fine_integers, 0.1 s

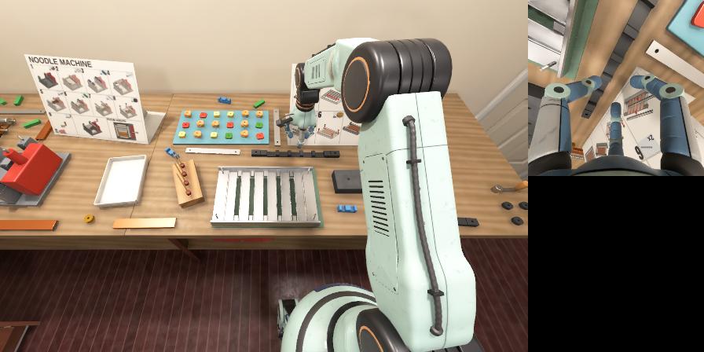R 599 80 81, 0 0 -100, 100 -4 0, 48, tips 0 -32 146, 28 16 146, -27 16 146. Base. Head 0 57. Camera 38 210 696, 54 0 -84, 0 -100 0
59910,8022,8079,22649,21761,-99,4764,0,-3200,14647,2776,1571,14638,-2741,1565,14638,0,0,0,13,10016

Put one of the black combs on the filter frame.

59612,6833,5779,22503,22001,-5,4738,0,-3211,14646,2788,1569,14632,-2754,1565,14632,-5,19,0,17,10013
